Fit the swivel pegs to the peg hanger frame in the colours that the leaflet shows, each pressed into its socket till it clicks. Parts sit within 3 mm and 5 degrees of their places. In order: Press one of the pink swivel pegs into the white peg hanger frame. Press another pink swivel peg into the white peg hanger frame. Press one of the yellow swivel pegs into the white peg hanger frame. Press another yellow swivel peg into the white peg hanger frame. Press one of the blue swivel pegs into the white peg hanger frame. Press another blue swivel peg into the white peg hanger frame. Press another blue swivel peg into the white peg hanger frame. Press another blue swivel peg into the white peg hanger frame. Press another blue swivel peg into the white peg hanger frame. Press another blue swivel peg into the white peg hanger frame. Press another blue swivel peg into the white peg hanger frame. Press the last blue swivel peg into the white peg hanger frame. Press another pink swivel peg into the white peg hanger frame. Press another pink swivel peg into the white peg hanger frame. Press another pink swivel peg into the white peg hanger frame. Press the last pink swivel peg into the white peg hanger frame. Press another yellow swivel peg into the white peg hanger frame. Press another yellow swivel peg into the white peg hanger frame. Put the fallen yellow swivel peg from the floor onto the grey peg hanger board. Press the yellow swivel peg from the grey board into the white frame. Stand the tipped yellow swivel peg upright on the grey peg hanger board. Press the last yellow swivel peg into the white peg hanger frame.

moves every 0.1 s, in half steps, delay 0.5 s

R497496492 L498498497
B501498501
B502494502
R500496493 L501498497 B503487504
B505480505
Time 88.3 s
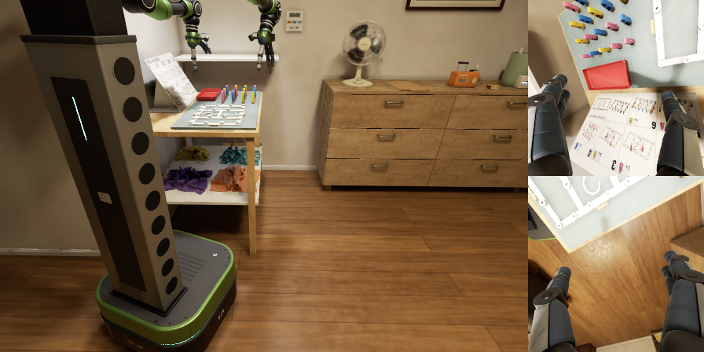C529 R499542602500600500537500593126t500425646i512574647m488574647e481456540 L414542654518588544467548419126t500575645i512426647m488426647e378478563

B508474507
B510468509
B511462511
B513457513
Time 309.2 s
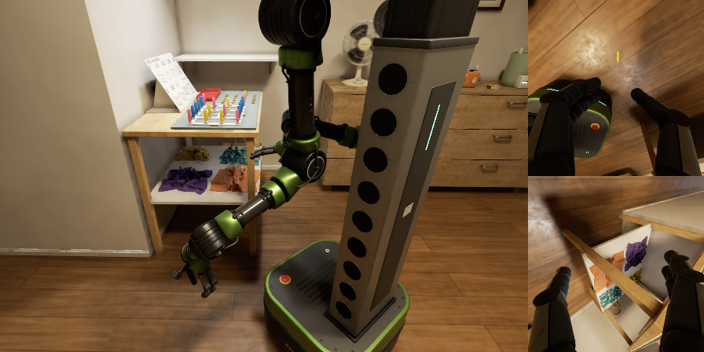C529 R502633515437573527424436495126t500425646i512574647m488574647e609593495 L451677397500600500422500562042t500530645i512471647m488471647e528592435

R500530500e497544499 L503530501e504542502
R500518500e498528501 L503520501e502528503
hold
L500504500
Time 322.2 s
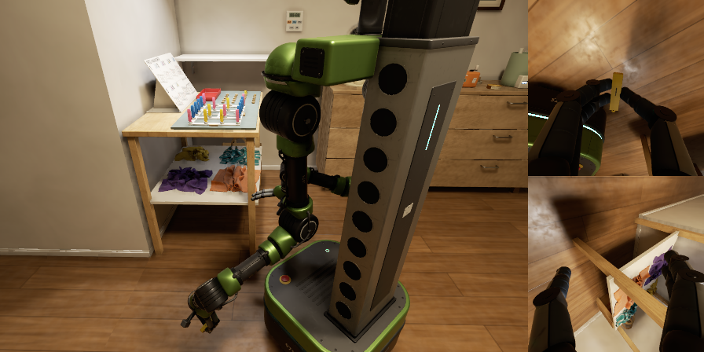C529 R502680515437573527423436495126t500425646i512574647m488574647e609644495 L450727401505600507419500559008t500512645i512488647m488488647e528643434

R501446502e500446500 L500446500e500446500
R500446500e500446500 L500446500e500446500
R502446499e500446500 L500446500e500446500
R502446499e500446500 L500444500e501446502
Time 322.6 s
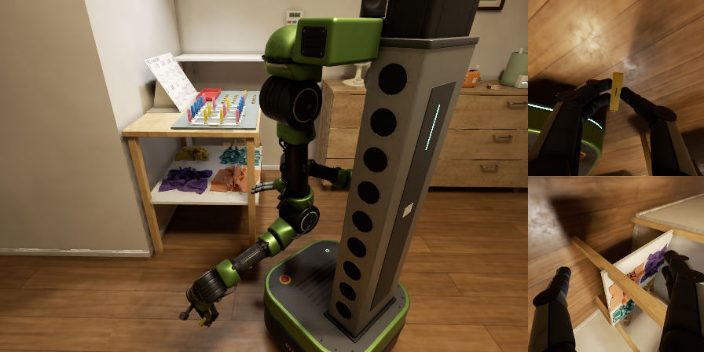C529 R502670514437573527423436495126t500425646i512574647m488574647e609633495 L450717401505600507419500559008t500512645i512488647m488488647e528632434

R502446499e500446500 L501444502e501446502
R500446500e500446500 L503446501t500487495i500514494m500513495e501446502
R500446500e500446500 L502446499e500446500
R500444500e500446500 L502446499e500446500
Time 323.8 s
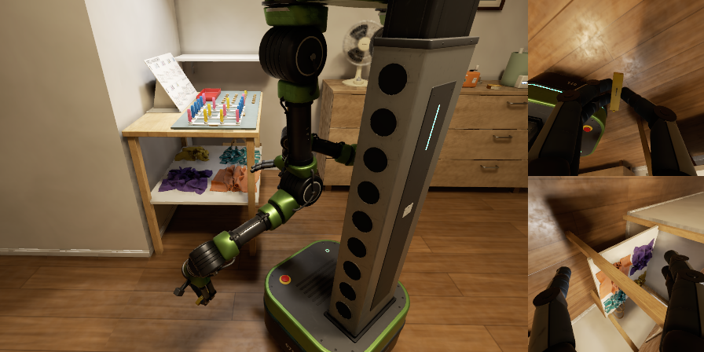C529 R502644514437573527423436495126t500425646i512574647m488574647e609606495 L450690401505600507419500559008t500513645i512488647m488488647e528606434

R502482499e502478499 L500480500e500478500
hold
hold
hold
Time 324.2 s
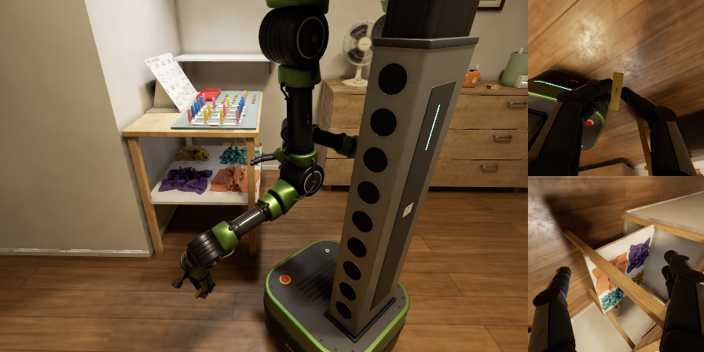C529 R502636515437573527423436495126t500425646i512574647m488574647e609598495 L450683401505600507419500559008t500513645i512488647m488488647e527597433

hold
R500496500
R500490500e500492500 L503492501e500492500
R500482500e500484500 L502484499e500484500
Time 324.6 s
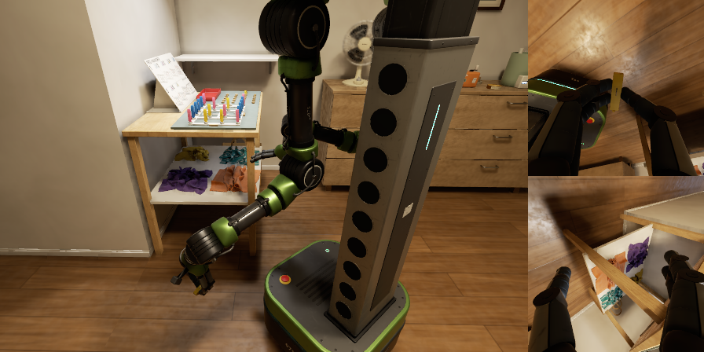C529 R502634515437573527423436495126t500425646i512574647m488574647e609595495 L450680401505600507419500559008t500513645i512488647m488488647e527594433

R502472499e500472500 L502472499e500472500
R502464499e500464500 L500462500e500464500
R502454499e500454500 L500452500e500454500
R503444501e500448500 L501444502e501448502
R503436501e500446500 L502436499e504444502
R503434501e498446501 L502434499e504444502
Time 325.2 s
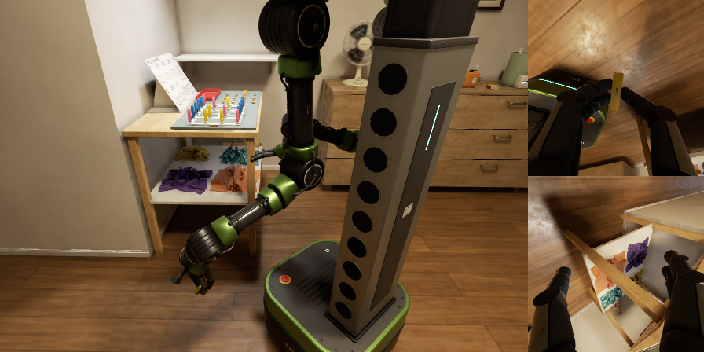C529 R502633515437573527423436495126t500425646i512574647m488574647e609594495 L450679401505600507419500559008t500513645i512488647m488488647e527593433

R500438500e498446501 L502438499e501446502
R500440500e497446499 L500440500e501446502
R500446500e500446500 L500446500e500446500
R502446499e500446500 L500446500e500446500
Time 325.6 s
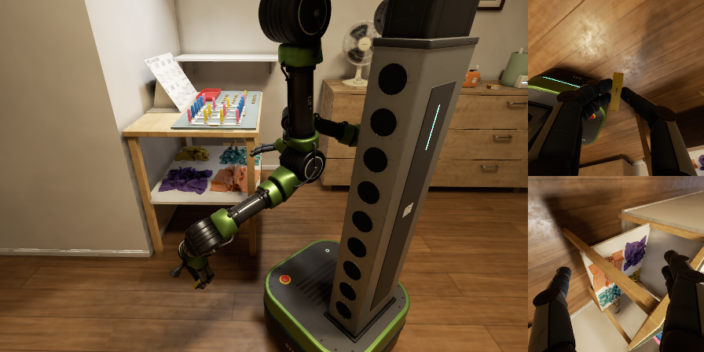C529 R502626514437573527423436495126t500425646i512574647m488574647e609587495 L450672401505600507419500559008t500513645i512488647m488488647e527587433

R502446499e500446500 L500444500e500446500
R502446499e500446500 L500444500e500446500
R503444501e500446500 L502444499e501446502
R503446501e500446500 L503446501e500446500
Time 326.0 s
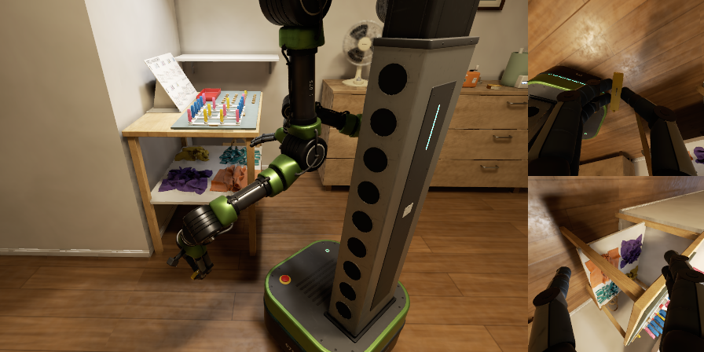C529 R502615515437573527423436495126t500425646i512574647m488574647e609576495 L450661401505600507419500559008t500513645i512488647m488488647e528575434

R503446501e500446500 L503446501e500446500
R502444499e500446500 L500444500e500446500
R500444500e500446500 L500444500e500446500
R500446500e500446500 L500446500e500446500
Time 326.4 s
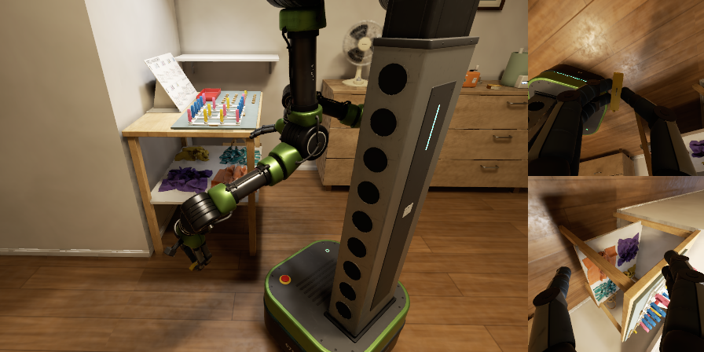C529 R502606514437573527423436495126t500425646i512574647m488574647e609567495 L450652401505600507419500559008t500513645i512488647m488488647e528566434

R500446500e500446500 L502446499e500446500
R502444499e500446500 L502444499e500446500
R502444499e500446500 L502444499e500446500
R502446499e500446500 L502446499e500446500
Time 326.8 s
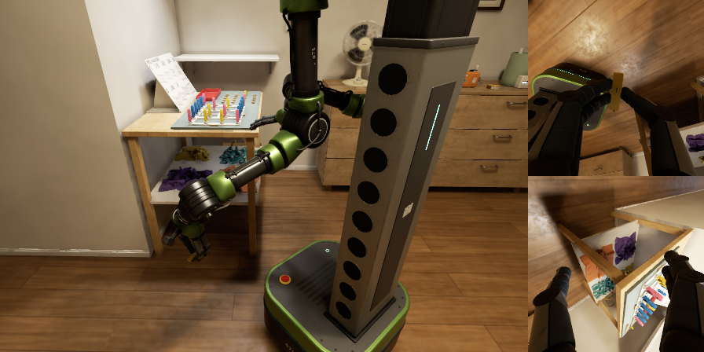C529 R502597515437573527423436495126t500425646i512574647m488574647e609558495 L450643401505600507419500559008t500513645i512488647m488488647e528558434

R503446501e500446500 L503446501e500446500
R503444501e500446500 L500444500e500446500
R503446501e500446500 L500446500e500446500
R502448499e500446500 L500446500e500446500
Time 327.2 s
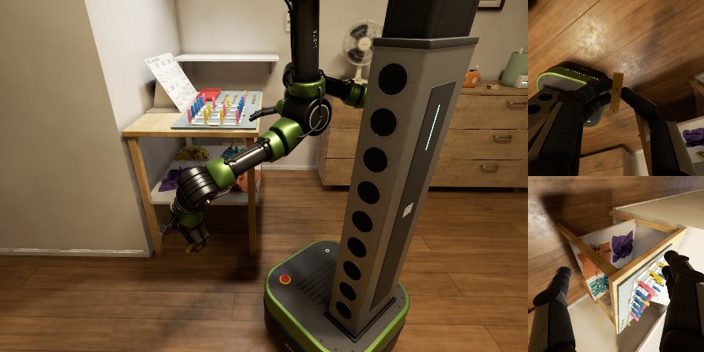C529 R502588515437573527423436495126t500425646i512574647m488574647e609550495 L450634401505600507419500559008t500513645i512488647m488488647e528549434

R502446499e500446500 L502444499e500446500
R502446499e500446500 L503446501e500446500
R502444499e500446500 L503446501e500446500
R502446499e500446500 L503446501e500446500
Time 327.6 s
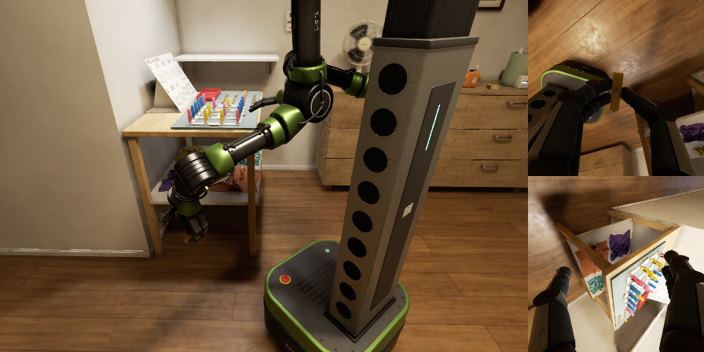C529 R502579515437573527423436495126t500425646i512574647m488574647e609541495 L450625401505600507419500559008t500513645i512488647m488488647e528540434

R502446499e500446500 L502446499e500446500
R501446502e500446500 L502446499e500446500
R501446502e500446500 L500446500e500446500
R503450501e500446500 L500450500e499446498
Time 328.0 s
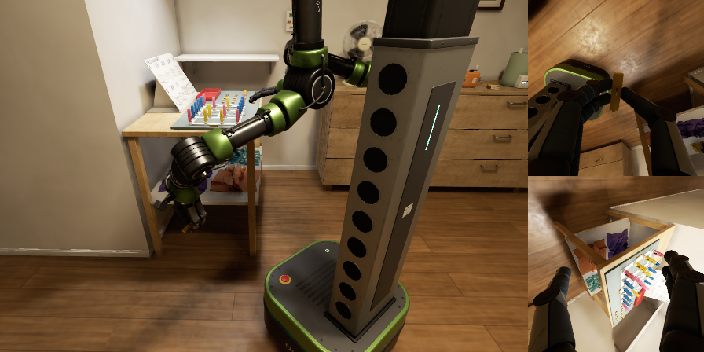C529 R502570515437573527423436495126t500425646i512574647m488574647e609532495 L450617401505600507419500559008t500513645i512488647m488488647e528531434

R502458499e503446501 L500458500e496446498
R502468499e503458501 L502468499e496458498
R502478499e500472500 L502476499e499472498
hold
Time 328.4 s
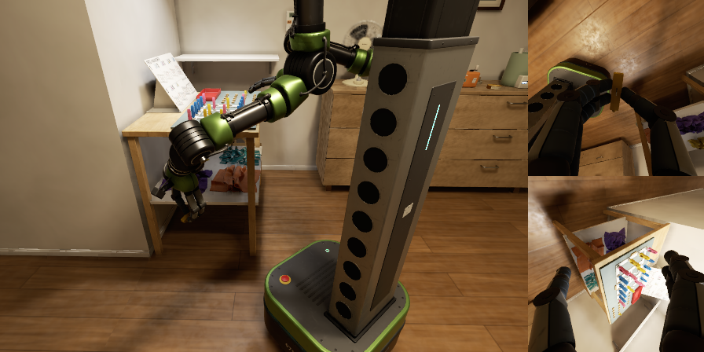C529 R502563514437573527423436495126t500425646i512574647m488574647e609525495 L450609401505600507419500559008t500513645i512488647m488488647e528524434

hold
hold
L503498501
hold
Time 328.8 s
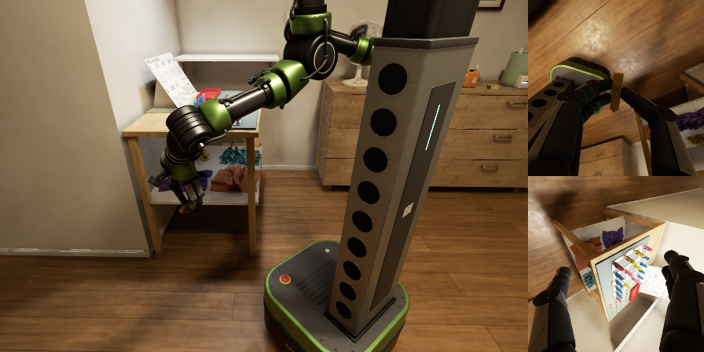C529 R502555515437573527423436495126t500425646i512574647m488574647e609516495 L450602401505600507419500559008t500513645i512488647m488488647e527516433

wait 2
L498494501498506504500
L496488505496514508500
L491480508493524515500
L489472512492532520500
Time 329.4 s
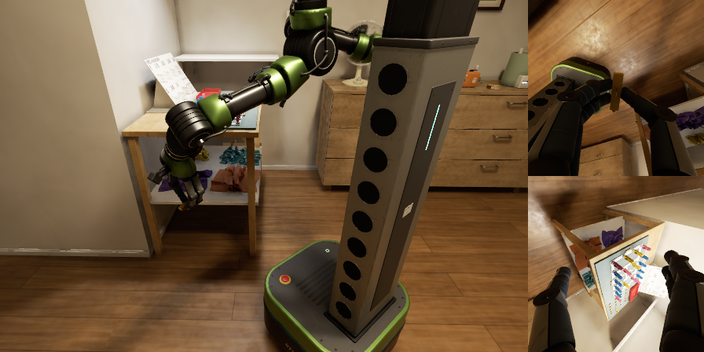C529 R502554515437573527423436495126t500425646i512574647m488574647e609515495 L450600401505600507419500559008t500513645i512488647m488488647e527514433

L486468515491538526500
L484464516490540528500
L484462519490542528500
L482460520490542528500
L481458522490540528500
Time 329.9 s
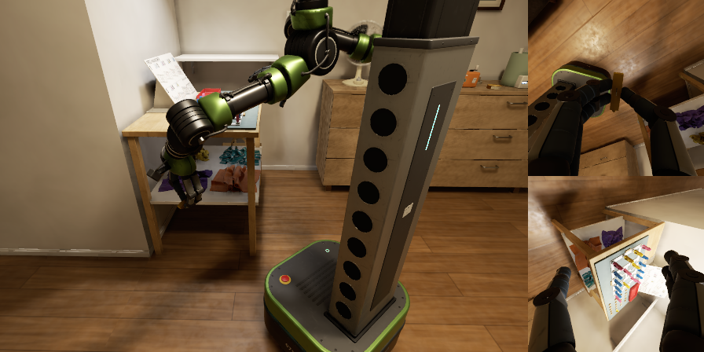C529 R502554515437573527423436495126t500425646i512574647m488574647e609515495 L449599402502600505423498564008t500513645i512488647m488488647e528514434

L483458524492540530500
L481454525490538531500
L482454527490538531500
L483452529490538531500
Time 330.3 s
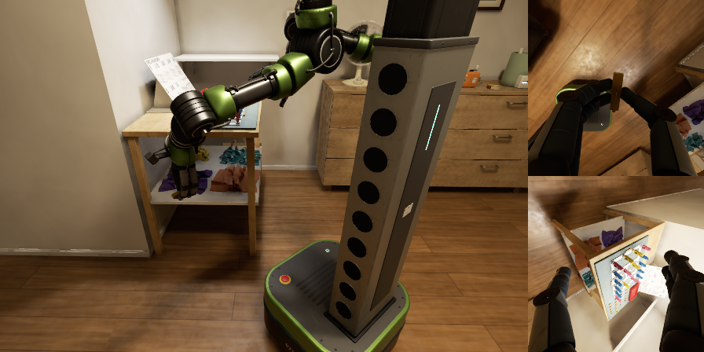C529 R502554515437573527423436495126t500425646i512574647m488574647e609515495 L446593404486599500442492581008t500513645i512488647m488488647e532513436

L484450530491538533500
L486446532491538533500
L487446533491538536500
L485444535491536536500
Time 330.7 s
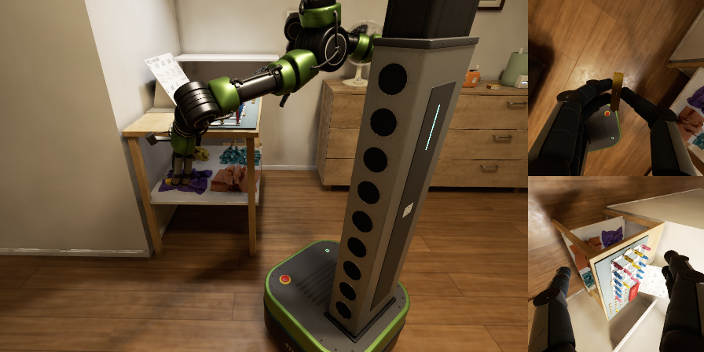C529 R502554515437573527423436495126t500425646i512574647m488574647e609515495 L442586409469595500464489593008t500513645i512488647m488488647e536512438

L488442535491536536500
L491444536491534533500
L493448532492530530500
L495458528495524525500
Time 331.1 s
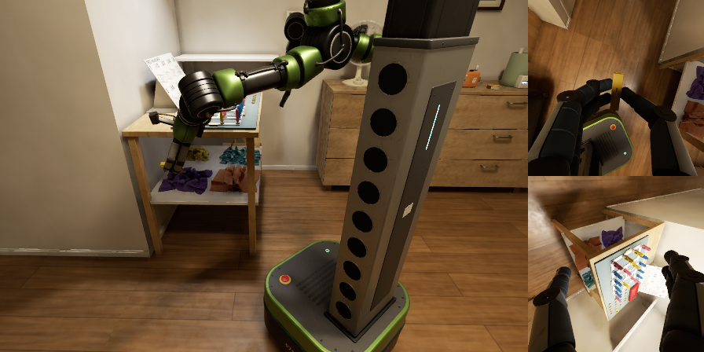C529 R502554515437573527423436495126t500425646i512574647m488574647e609515495 L439577414453588503487490599008t500513645i512488647m488488647e539511440

L498468521498518518500
L498480511
hold
L500496500499502503500
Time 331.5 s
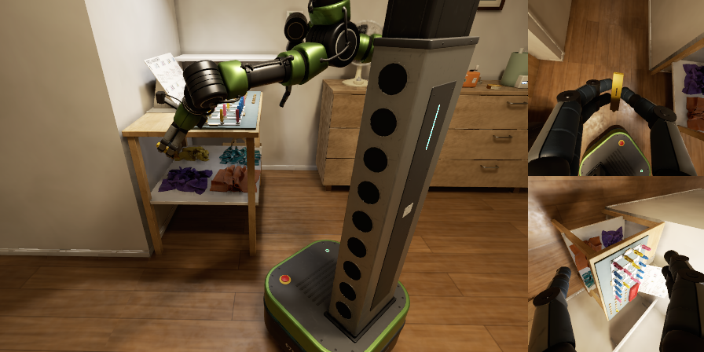C529 R502554515437573527423436495126t500425646i512574647m488574647e609515495 L436568420437577509508495600008t500513645i512488647m488488647e542510442

hold
hold
hold
B502497496
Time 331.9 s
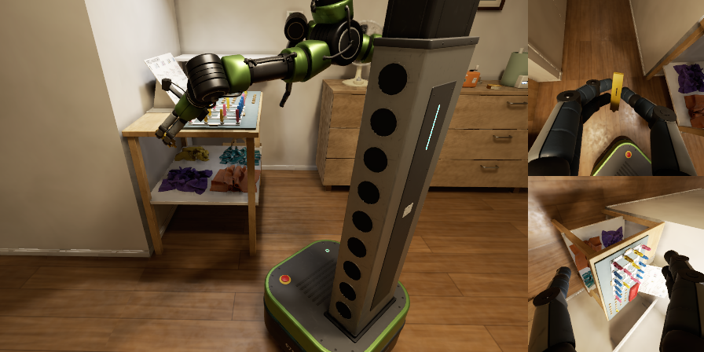C529 R502554515437573527423436495126t500425646i512574647m488574647e609515495 L435563423431571514518498598008t500513645i512488647m488488647e543510442

B507490486
B515479471
B522467457
B528458445
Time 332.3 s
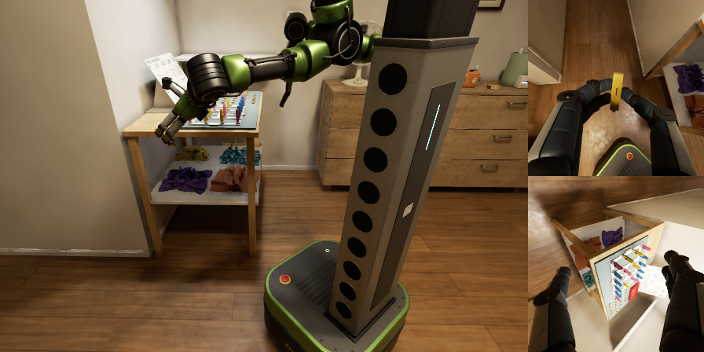C529 R502554515437573527423436495126t500425646i512574647m488574647e609515495 L435563423431571514519499598008t500513645i512488647m488488647e543510442

B532452437
B534449433
B533448433
B531451436
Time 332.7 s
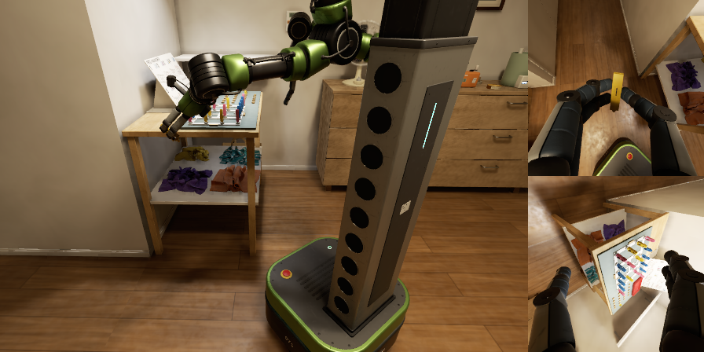C529 R510554528440573533423436500126t500425646i512574647m488574647e616515501 L436563442432571521527498596008t500513645i512488647m488488647e546509454

B527458443
B522467454
B516476468
B509487483
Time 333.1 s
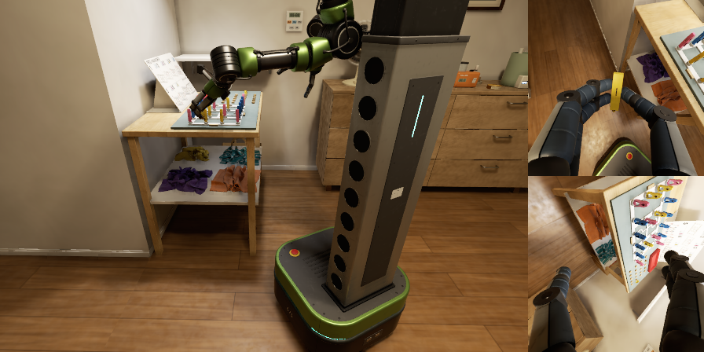C529 R537554565447573543425436516126t500425646i512574647m488574647e635515516 L448563495437571532545499589008t500513645i512489647m488488647e557509483

B504496495
B506500499
B513499498
B521496496
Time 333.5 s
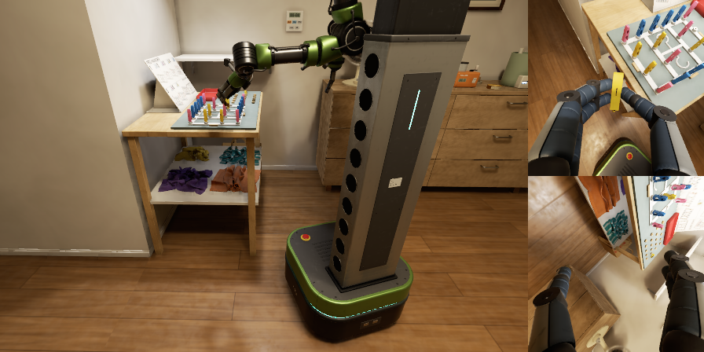C529 R560554584453573550428436526126t500425646i512574647m488574647e648515522 L462562527442571540556499583008t500513645i512489647m488488647e567509499

B528494495
B534492494
L505498507 B540491493
B545490492
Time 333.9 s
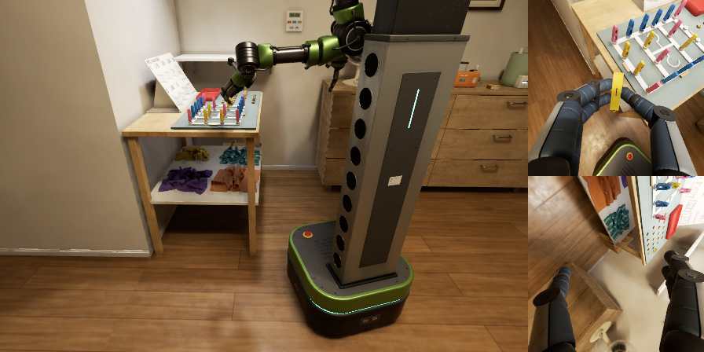C529 R562553587454573551428436527126t500425646i512574647m488574647e651515526 L463563532443570542558498581008t500513645i512489647m488488647e569510506

B549490491
B553489490
B557488489
B561487488
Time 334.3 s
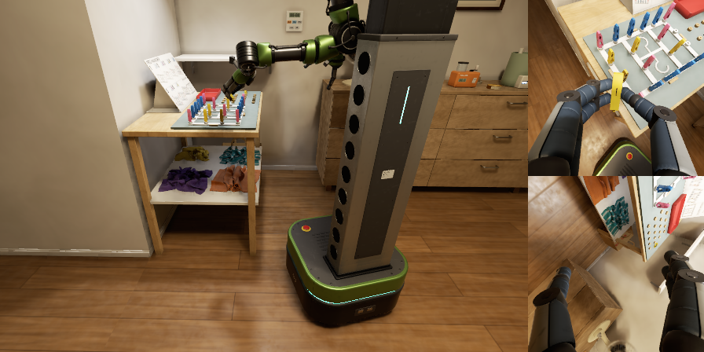C529 R563554604455573552429436528126t500425646i512574647m488574647e651515540 L464563551444571543560499580008t500513645i512489647m488488647e569509521

B563486488
B565486488
B565486487
B566486487
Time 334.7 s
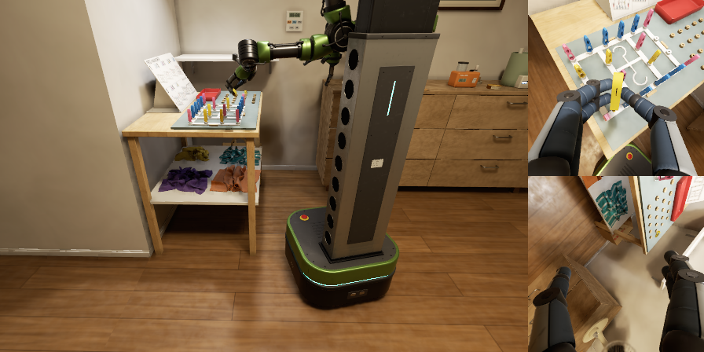C529 R565554628457573553430436530126t500425646i512574647m488574647e651515561 L464563577445571545562498578008t500513645i512489647m488488647e569509545

B565486488
B564486488
B562487488
B559488489
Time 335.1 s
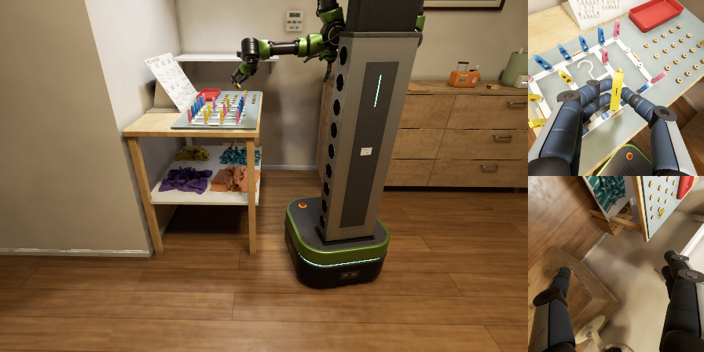C529 R569554658459573555431436533126t500425646i512574647m488574647e652515588 L466563611447571547565499576008t500513645i512489647m488488647e569509574

B555488490
B552488490
B547490491
B542491492
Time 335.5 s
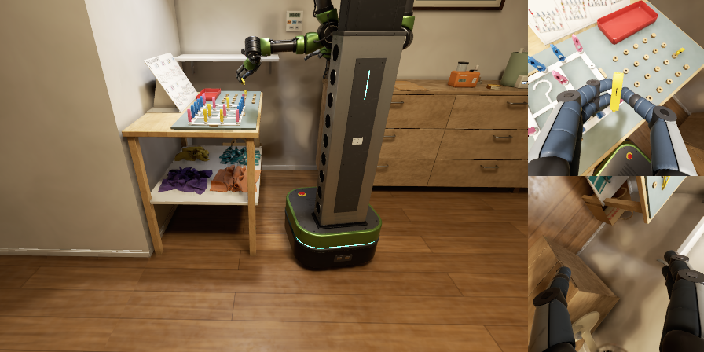C529 R574554687461573556432436536126t500425646i512574647m488574647e655515614 L469563645449571549568499574008t500513645i512489647m488488647e571509604

B536492493
B531494494
B524495495
B517496497
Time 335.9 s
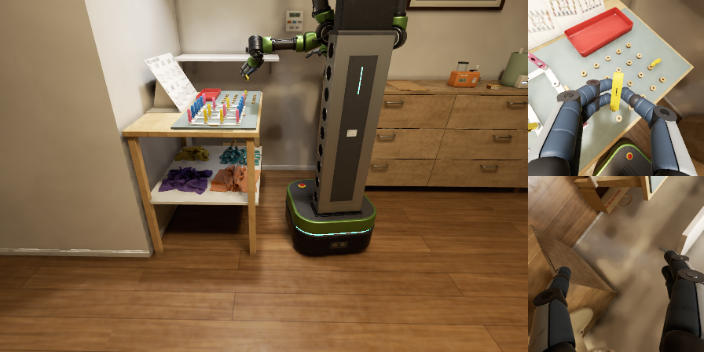C529 R579554709462573557433436538126t500425646i512574647m488574647e657515631 L473563669450571550570499572008t500513645i512489647m488488647e573509623

B510498498
hold
hold
hold
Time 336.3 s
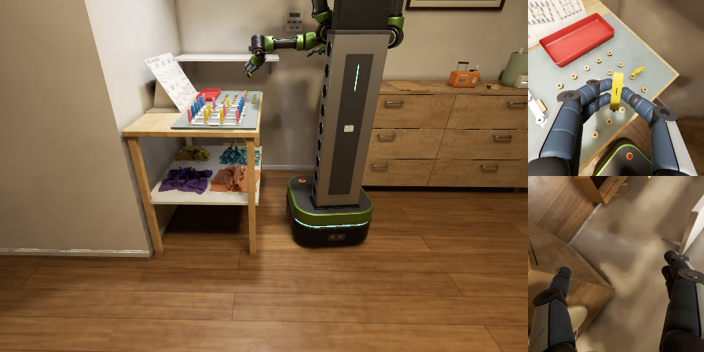C529 R583554726463573558434436539126t500425646i512574647m488574647e659515648 L476563688451571551571499570008t500513645i512489647m488488647e575509642

hold
hold
L501502502
L502510503507502503500
